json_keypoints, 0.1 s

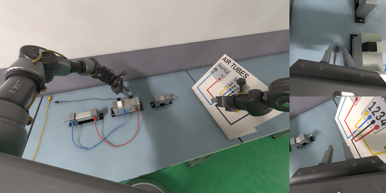R 592 -276 177, 64 17 -75, 26 -97 0, 32. L 652 242 55, 17 -54 -83, -96 -29 0, 33. Base. Head 12 50. Camera 126 15 673, 64 13 -76, 20 -98 0
{"right": {"points": [515.4, -296.4, 267.1, 585.1, -250.7, 176.9, 598.5, -301.4, 176.9]}, "left": {"points": [632.0, 305.9, 154.5, 626.3, 233.8, 55.1, 677.4, 249.3, 55.3]}, "base": [0.0, 0.0, 0.000], "head": [0.201, 0.864]}

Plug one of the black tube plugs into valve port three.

{"right": {"points": [515.5, -296.3, 267.1, 585.2, -250.7, 176.9, 598.6, -301.3, 176.8]}, "left": {"points": [633.3, 301.4, 135.7, 630.3, 230.4, 36.2, 675.5, 244.7, 35.9]}, "base": [-0.1, 0.0, 0.000], "head": [0.200, 0.864]}
